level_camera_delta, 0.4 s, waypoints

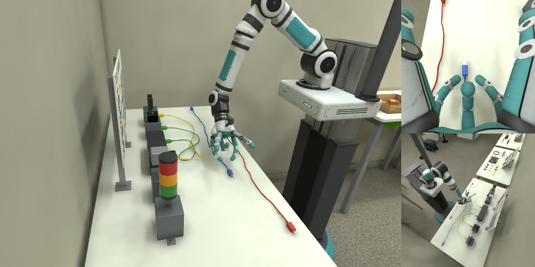R 132 533 842, 15 71 -69, -72 56 42, 93, tips 0 -119 127, 111 -36 130, 14 19 147, 12 -17 93, -23 -8 147. Base. Camera 597, 2 46 89, 100 -5 0

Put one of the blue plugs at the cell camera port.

R508512498501499498499t500501500i500500500m500500500r500500500l500500500 B500500500
